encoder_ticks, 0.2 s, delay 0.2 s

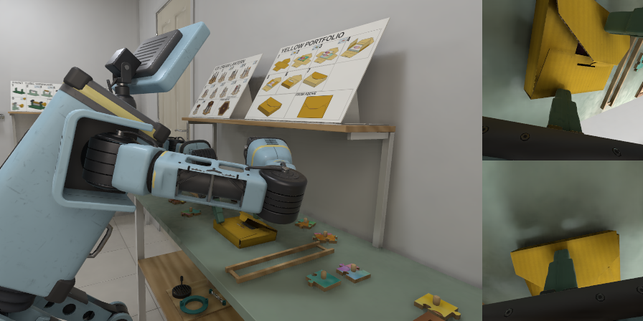R joints 111 37 -73 107 -98 102 -111, 499 -159 53, 0 0 -100, -2 -100 0, 0. L joints 114 16 -89 114 76 -57 99, 392 -113 42, 0 -59 -81, 0 -81 59, 0. Torso joints 305. Base. Camera -9 -869 355, 52 84 -15, 85 -53 3
3306,2467,1217,3268,938,3203,786,0,3345,2234,1033,3346,2907,1405,3174,0,305,0,0,2048

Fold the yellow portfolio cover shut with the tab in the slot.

3323,2438,1218,3171,931,3203,726,0,3341,2230,1025,3338,2902,1403,3174,0,304,0,0,2048
